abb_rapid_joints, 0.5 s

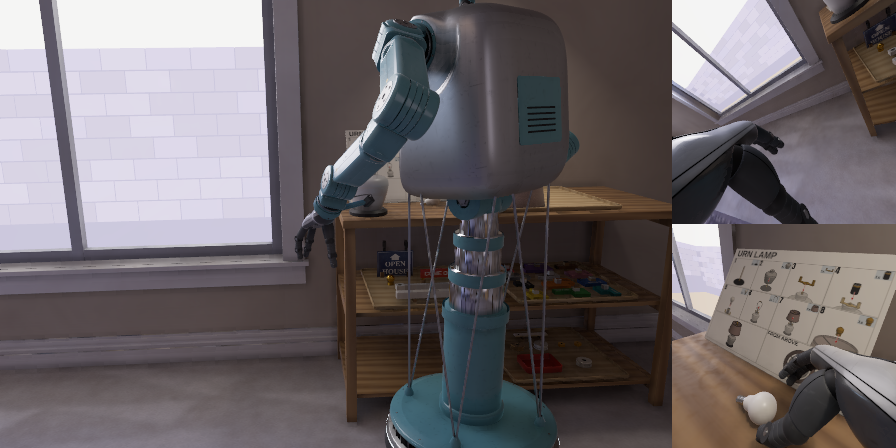R joints -10 28 16 105 49 -49 22, 429 -367 801, 22 50 -84, 92 -40 0, 67, tips 15 6 124, 24 88 126, 6 88 125. L joints -57 37 12 124 13 -26 27, 191 375 739, 0 0 -100, -100 0 0, 96, tips 15 12 123, 21 -106 124, 4 -106 125. Torso joints 324. Base. Camera -783 1109 1097, 76 -62 -22, -63 -77 -2
T_ROB_R: MoveAbsJ [-10.5,27.8,15.8,105.0,49.3,-48.9,21.7], vmax, fine, tool0;
T_ROB_R: g_MoveTo 66.6;
T_ROB_R: Set_thumb [14.9,6.0,124.2];
T_ROB_R: Set_index [23.8,87.7,125.8];
T_ROB_R: Set_middle [6.1,87.6,125.2];
T_ROB_L: MoveAbsJ [-57.5,37.0,12.0,123.5,12.5,-25.5,27.2], vmax, fine, tool0;
T_ROB_L: g_MoveTo 96.0;
T_ROB_L: Set_thumb [15.2,12.0,123.1];
T_ROB_L: Set_index [21.2,-105.7,124.2];
T_ROB_L: Set_middle [4.1,-106.2,125.3];
Set_torso [323.9];
Set_base [0.0,0.0,0.0];

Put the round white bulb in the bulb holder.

T_ROB_R: MoveAbsJ [-8.6,23.3,12.8,101.5,43.4,-45.4,22.6], vmax, fine, tool0;
T_ROB_R: g_MoveTo 62.2;
T_ROB_R: Set_thumb [15.0,8.1,124.3];
T_ROB_R: Set_index [23.8,84.7,125.8];
T_ROB_R: Set_middle [6.1,85.9,125.2];
Set_base [0.1,0.1,0.0];
